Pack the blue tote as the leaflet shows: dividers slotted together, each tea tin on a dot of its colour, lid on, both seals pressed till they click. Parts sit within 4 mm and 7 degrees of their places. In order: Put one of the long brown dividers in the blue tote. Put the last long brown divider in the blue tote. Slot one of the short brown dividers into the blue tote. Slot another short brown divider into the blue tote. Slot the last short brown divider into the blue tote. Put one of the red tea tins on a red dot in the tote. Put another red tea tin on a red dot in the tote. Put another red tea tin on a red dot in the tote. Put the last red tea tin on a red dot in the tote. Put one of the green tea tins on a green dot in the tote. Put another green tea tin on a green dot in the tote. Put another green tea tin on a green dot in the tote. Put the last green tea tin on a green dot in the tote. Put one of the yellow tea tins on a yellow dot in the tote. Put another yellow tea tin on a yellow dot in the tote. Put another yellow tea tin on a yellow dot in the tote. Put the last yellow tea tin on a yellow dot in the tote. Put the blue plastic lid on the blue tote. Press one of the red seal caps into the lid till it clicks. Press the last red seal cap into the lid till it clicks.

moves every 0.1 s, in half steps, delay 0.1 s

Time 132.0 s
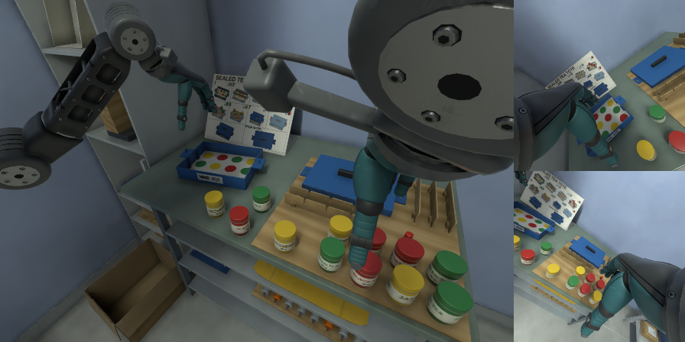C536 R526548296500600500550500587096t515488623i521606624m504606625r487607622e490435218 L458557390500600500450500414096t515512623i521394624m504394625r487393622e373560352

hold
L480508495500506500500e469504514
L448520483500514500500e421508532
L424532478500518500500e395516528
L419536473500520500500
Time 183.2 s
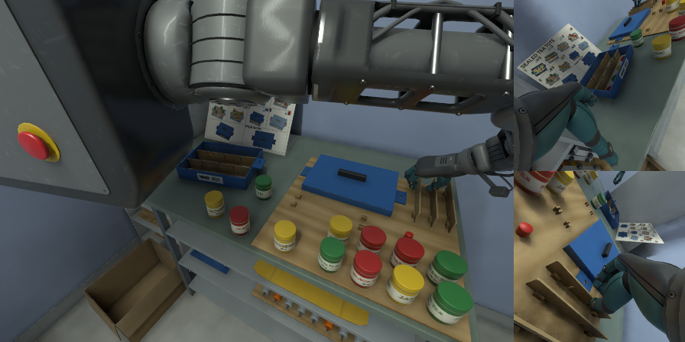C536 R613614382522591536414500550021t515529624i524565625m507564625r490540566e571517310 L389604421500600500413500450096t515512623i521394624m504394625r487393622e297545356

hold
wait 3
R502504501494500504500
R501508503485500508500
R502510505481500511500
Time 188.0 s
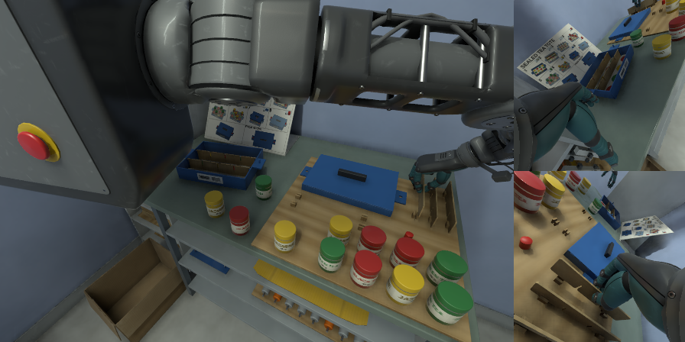C536 R614613382511598518413501550000t516538623i525550625m507550624r490542556e572520317 L389604421500600500413500450096t515512623i521394624m504394625r487393622e297545356

R491428504
R471444514
R447466525500498500500
R430486532502496501500
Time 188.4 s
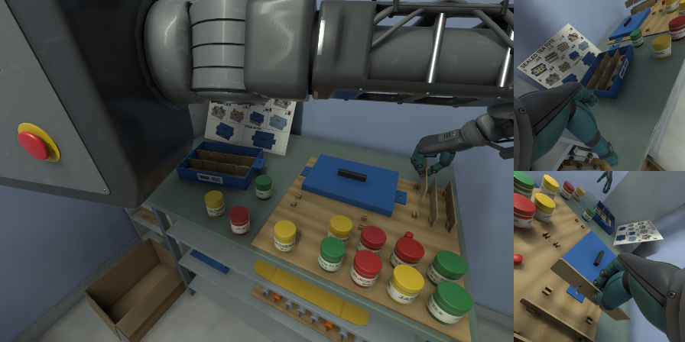C536 R608601385511598518413501550000t516538623i525550625m507550624r490542556e571515309 L389604421500600500413500450096t515512623i521394624m504394625r487393622e297545356

R426494532501496503500
R428498533
R428498533500498500500t504527487i495486493r500501500
R427498535500496500500
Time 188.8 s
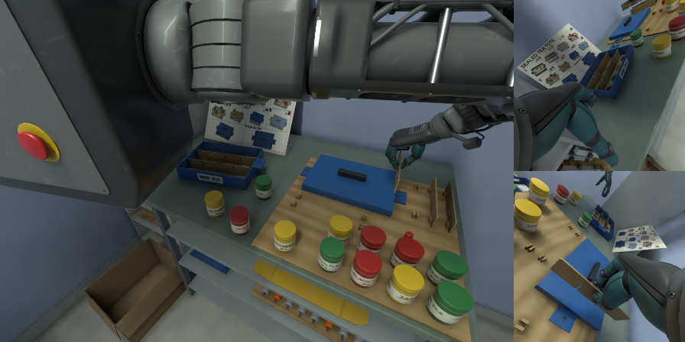C536 R594600391510598518412501548000t516538623i525550625m507550624r490542556e570514306 L389604421500600500413500450096t515512623i521394624m504394625r487393622e297545356

R428498533
R428500533
R429498534502498501500t503527488m498490494
R429498534502496501500
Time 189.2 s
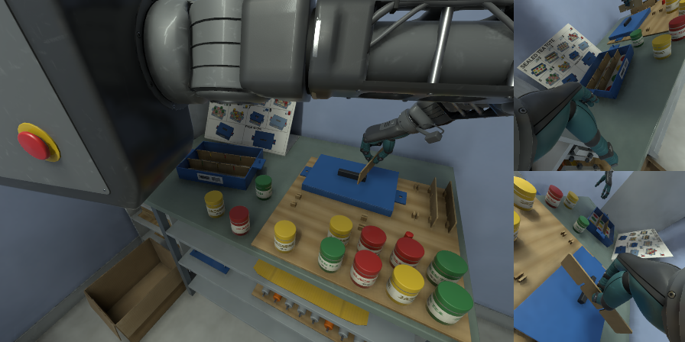C536 R576600399510598518411501546000t516538623i518550624m507548624r490543556e570514306 L389604421500600500413500450096t515512623i521394624m504394625r487393622e297545356

R429498534500496500500
R428498533500496500500t503528487i502488494
R426496532
R427496531499498502500
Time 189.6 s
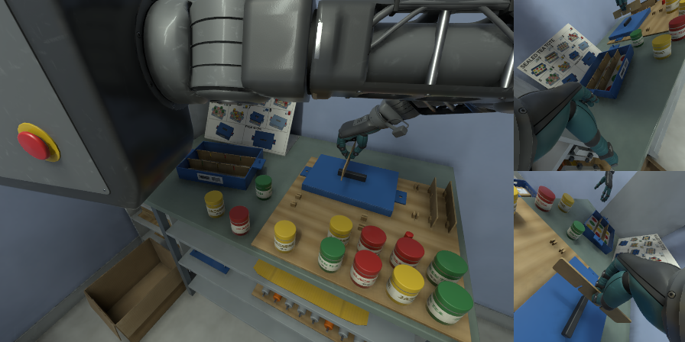C536 R561599407510598519410501544000t516537624i526547624m508550625r490543556e571515309 L389604421500600500413500450096t515512623i521394624m504394625r487393622e297545356

R426498532499496502500t501529487i494492496m496486492
R428500533
R427498535502496501500
R428498533t503527487i497488494
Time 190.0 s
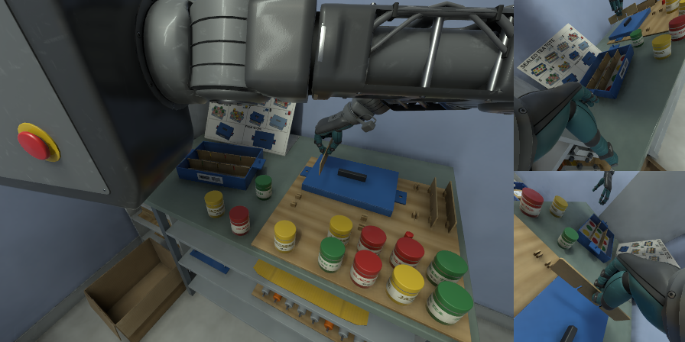C536 R545599414509598519409500542000t516538624i522550625m507549625r490543556e572517315 L389604421500600500413500450096t515512623i521394624m504394625r487393622e297545356

R429498532500496500500
R427500526502494501500e503508539
R426500523502494501500
R427500522501494503500
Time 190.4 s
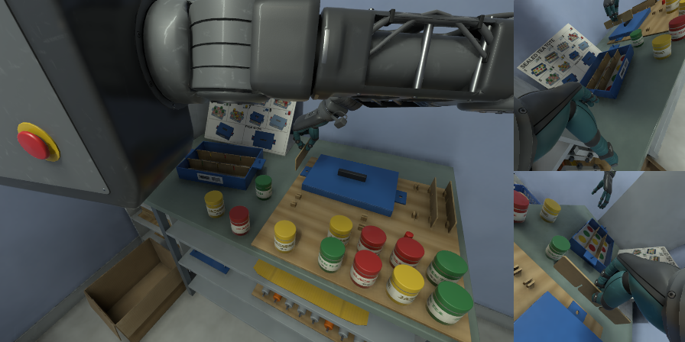C536 R529599420508598520408500539000t516538623i522550625m507549625r490543556e572520323 L389604421500600500413500450096t515512623i521394624m504394625r487393622e297545356

R423504520501494503500
R423502520501494503500
R423500520501492503500
R425500521501492503500e494508553
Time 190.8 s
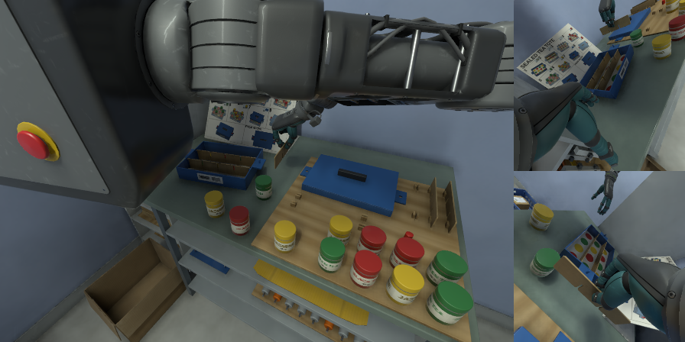C536 R513599424505598520406498534000t516538623i522550625m507549625r490543556e572523333 L389604421500600500413500450096t515512623i521394624m504394625r487393622e297545356

R425502521501492503500
R425502521502494501500
R423502520502494501500t501527488
R423500520503492504500
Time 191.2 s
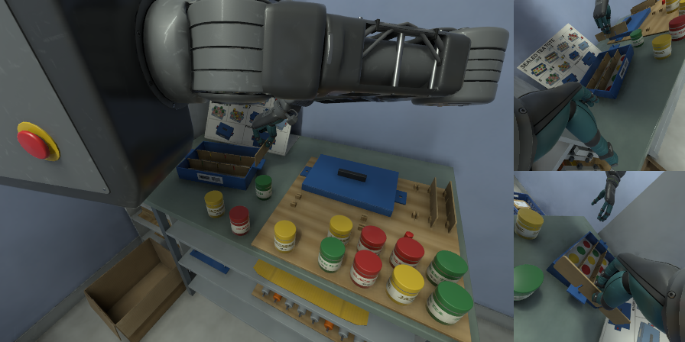C536 R496600429503598521404497529000t516538623i522550625m507549625r490543556e569526345 L389604421500600500413500450096t515512623i521394624m504394625r487393622e297545356

R424500523503492504500
R425500521501494503500e476510562
R428502520501494503500
R440514517501494503500
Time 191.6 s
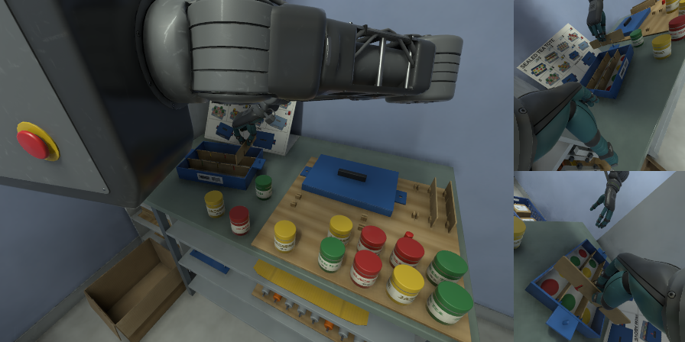C536 R480600433500597522403494524000t516538624i522550625m507549625r490543556e564528358 L389604421500600500413500450096t515512623i521394624m504394625r487393622e297545356

R456528512
R478532505502498501500
R493528501
R502518501
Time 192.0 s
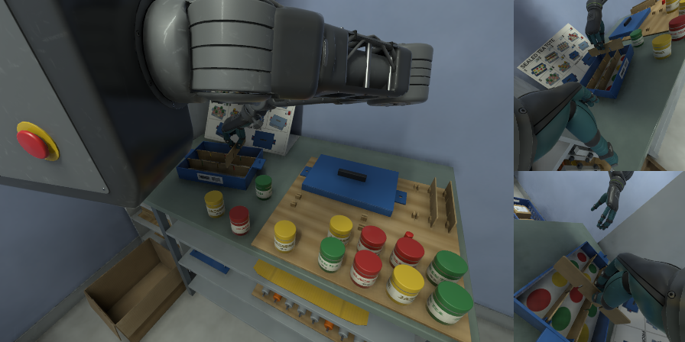C536 R474606435499597523403493522000t516538624i522550625m507549625r490543556e561532362 L389604421500600500413500450096t515512623i521394624m504394625r487393622e297545356

hold
hold
hold
R498504499498500499500
R497510501499502497500
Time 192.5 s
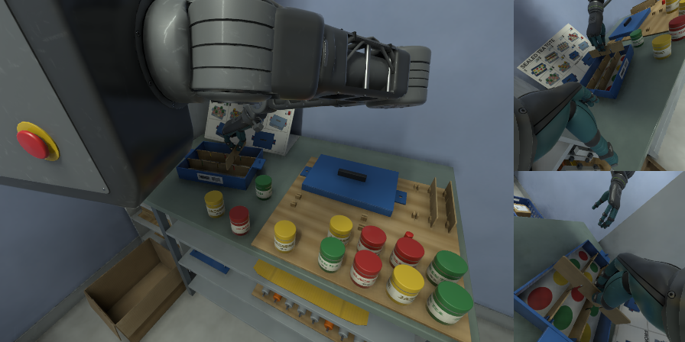C536 R474607435499597523403493522000t516538624i522550625m507549625r490543556e561533363 L389604421500600500413500450096t515512623i521394624m504394625r487393622e297545356

R496514500499504497500
R496514500
R498512499501502498500
R500510500
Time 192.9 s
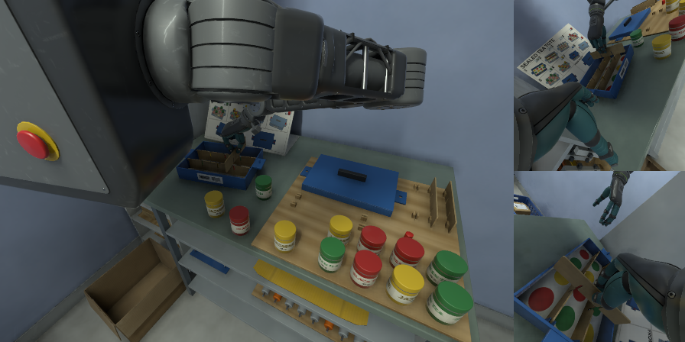C536 R473609435500598522403495524000t516538624i522550625m507549625r490543556e560534364 L389604421500600500413500450096t515512623i521394624m504394625r487393622e297545356

R500510500
R500510500
R500510500
R500510500
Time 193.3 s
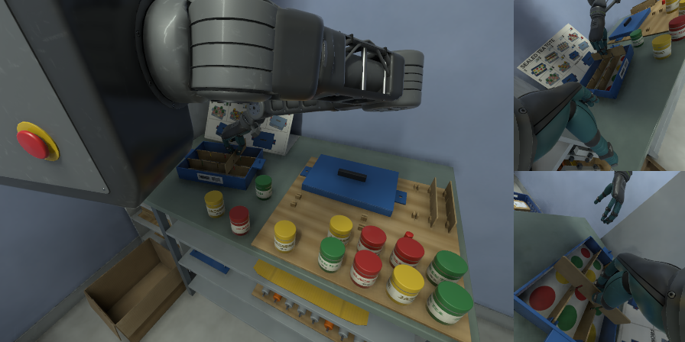C536 R473611435501597523403495524000t516538624i522550625m507549625r490543556e559535364 L389604421500600500413500450096t515512623i521394624m504394625r487393622e297545356

R500510500
R500510500
Rt500527487i498488494m498486491
hold
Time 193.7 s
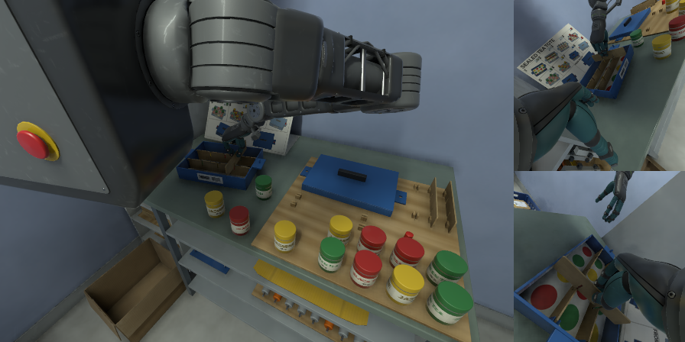C536 R473614435501597522403495524000t516538624i523550625m507549625r490543556e559536364 L389604421500600500413500450096t515512623i521394624m504394625r487393622e297545356

R500500500i497489495m498486491
Ri496492496
hold
Ri497489495
